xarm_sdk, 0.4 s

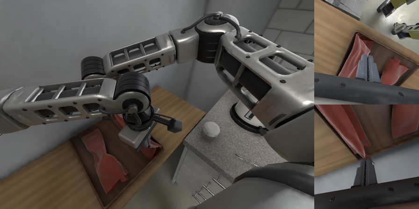R 482 17 107, 36 2 -93, -16 99 -3, 1. L 293 -64 103, 3 -5 -100, -61 79 -6, 2. Base. Head -22 45. Camera 116 -31 448, 66 -27 -71, -37 -93 0
right.set_servo_cartesian([481.6, 17.0, 107.2, -177.9, 20.8, -170.0])
right.set_gripper_position(7)
left.set_servo_cartesian([292.7, -63.8, 103.4, -176.6, -0.6, -142.0])
left.set_gripper_position(13)
base.move(0.0, 0.0, 0.0)
head.move(-22.0, 45.0)

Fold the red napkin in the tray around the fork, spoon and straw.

right.set_servo_cartesian([471.6, 42.3, 90.7, -175.6, 21.8, -179.3])
right.set_gripper_position(0)
left.set_servo_cartesian([282.8, -39.4, 84.6, -173.4, -3.0, -132.0])
left.set_gripper_position(0)
